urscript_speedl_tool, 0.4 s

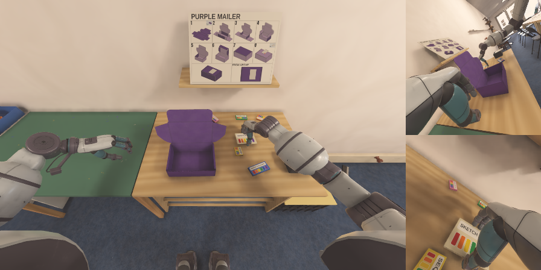R 280 708 578, 0 100 1, -6 -1 100, 85, tips 21 3 153, 30 107 155, 6 108 155. L -376 566 359, 34 93 18, -82 38 -44, 35, tips 22 -30 153, 30 -86 154, 6 -86 154. Base. Head 0 50. Camera 1543, 0 77 64, 100 0 0

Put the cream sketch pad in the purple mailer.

speedl(in_tool([0.003, -0.082, -0.080, 0.00, 0.00, 0.00]), a=5) # right
rq_move(107) # right
set_thumb([0.001, -0.006, -0.002]) # right
set_index([0.000, 0.003, 0.000]) # right
set_middle([0.000, 0.000, 0.000]) # right
speedl(in_tool([0.000, 0.000, 0.000, 0.00, 0.00, 0.00]), a=5) # left
rq_move(180) # left
set_thumb([0.000, 0.000, 0.000]) # left
set_index([0.000, 0.000, 0.000]) # left
set_middle([0.000, 0.000, 0.000]) # left
set_base([0.000, 0.000, 0.000])
set_head([0.00, 0.00])
